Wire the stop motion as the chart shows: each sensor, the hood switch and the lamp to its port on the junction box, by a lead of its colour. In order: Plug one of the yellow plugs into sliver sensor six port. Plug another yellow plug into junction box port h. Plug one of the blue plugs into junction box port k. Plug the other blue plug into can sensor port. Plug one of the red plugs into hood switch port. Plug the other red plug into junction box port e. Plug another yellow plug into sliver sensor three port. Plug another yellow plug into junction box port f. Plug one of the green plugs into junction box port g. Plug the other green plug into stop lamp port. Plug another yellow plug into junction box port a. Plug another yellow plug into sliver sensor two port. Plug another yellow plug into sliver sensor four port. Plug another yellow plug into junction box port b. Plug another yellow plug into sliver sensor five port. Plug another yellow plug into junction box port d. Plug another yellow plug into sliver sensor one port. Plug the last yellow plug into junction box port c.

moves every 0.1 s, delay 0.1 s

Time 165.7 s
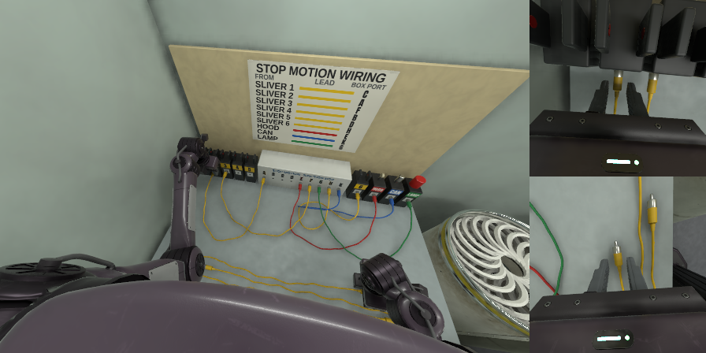C551 R579662267525597494477500403027e559610182 L442652377506596529598500481027e449620274 E510552

L497482483507491499500
L496491482505487500500
L496496481503484500500
L496497480503484500500
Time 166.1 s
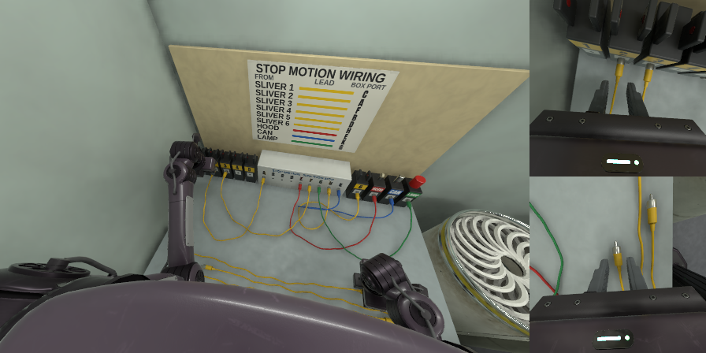C551 R578662267525597494477500403027e559610183 L440645371502592539600501494027e448623264 E510552

L495498477503484500500
L493499473501484498500
L492499470500484497500
L491499470499484498500
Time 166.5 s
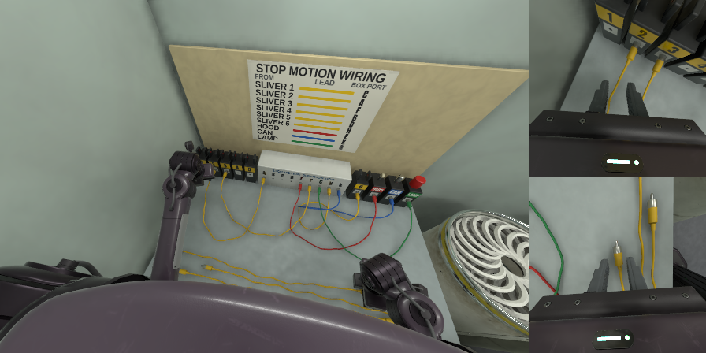C551 R579662267525597494477500403027e559610183 L438644361493591541598499519027e439625253 E510552

L491500469499484498500
L491501469499484498500
L491501469499484498500
L492500470499484497500
